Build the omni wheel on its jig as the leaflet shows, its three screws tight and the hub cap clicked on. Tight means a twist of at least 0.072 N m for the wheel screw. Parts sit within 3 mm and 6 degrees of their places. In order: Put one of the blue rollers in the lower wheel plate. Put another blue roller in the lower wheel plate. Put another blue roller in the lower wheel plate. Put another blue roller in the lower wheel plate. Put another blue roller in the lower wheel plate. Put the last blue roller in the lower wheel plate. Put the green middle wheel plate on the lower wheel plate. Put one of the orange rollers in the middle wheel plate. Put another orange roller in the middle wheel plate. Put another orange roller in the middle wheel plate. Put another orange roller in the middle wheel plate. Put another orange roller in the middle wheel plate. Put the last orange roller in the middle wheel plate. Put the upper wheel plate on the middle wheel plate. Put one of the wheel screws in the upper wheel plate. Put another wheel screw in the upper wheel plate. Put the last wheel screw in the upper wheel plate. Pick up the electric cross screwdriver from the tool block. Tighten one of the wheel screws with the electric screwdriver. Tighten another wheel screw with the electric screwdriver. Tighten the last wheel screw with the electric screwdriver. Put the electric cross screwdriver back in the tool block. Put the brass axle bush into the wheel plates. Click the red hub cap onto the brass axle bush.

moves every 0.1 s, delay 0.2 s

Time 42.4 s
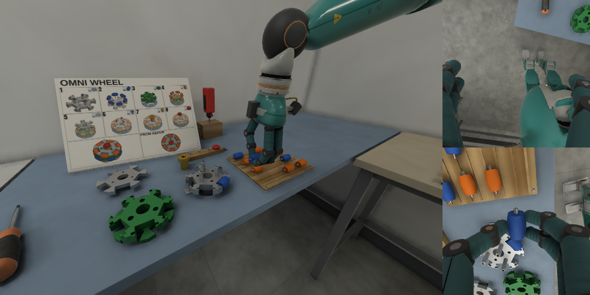C525 R518543328491599512535514407017t500482645i512517647m488517647e594459321 L413453237500600500577500564126t500575645i512426647m488426647e398424170 E460526

R453515480512520507500
R467522486509515505500
R483524493
R495518498501502501500
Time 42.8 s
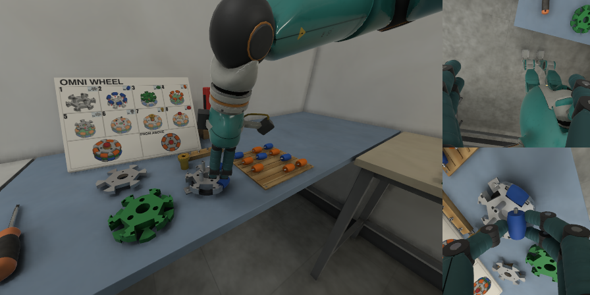C525 R495545319487593534501535406017t500483645i512517647m488517647e568472330 L413453237500600500577500564126t500575645i512426647m488426647e398423169 E460526

R500508500
hold
hold
R500503501
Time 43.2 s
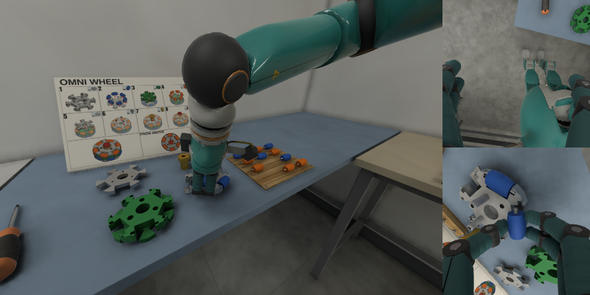C525 R490552317487591539494538408017t500483645i512517647m488517647e561479330 L413453237500600500577500564126t500575645i512426647m488426647e398423169 E460526

R500505501
R500505501
R500503500
R500503500
